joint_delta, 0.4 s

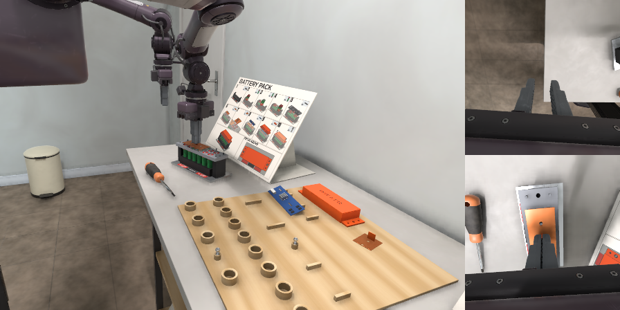R joints 90 -8 -113 63 -69 9 70, 495 74 98, 0 -1 -100, 100 5 0, 0. L joints 108 48 -124 83 -70 14 -78, 540 340 171, 0 0 -100, -37 -93 0, 23. Torso joints 839. Base. Camera -64 -695 389, 64 69 -34, 74 -67 5

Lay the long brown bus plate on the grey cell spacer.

R492497495492505497497500 L499499500498500501499500 B500500500
